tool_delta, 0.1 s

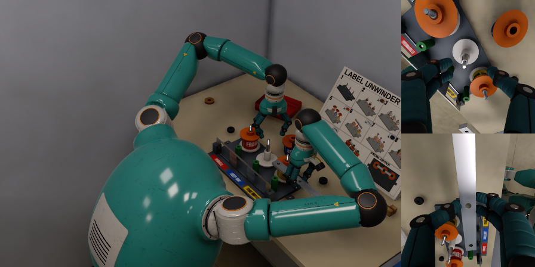R 283 1103 1131, 0 100 1, -83 1 -56, 17, tips 0 -17 144, 12 17 146, -12 17 146. L 221 1107 1381, 0 100 1, 100 0 0, 55, tips 0 39 146, 12 -33 147, -12 -32 147. Base. Camera 2104, -1 63 78, 100 2 0

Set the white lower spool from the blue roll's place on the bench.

R500499499500500500485t500532482i500469484m500469484 L496494502501500498486t500490500i500503500m500503500 B500500500
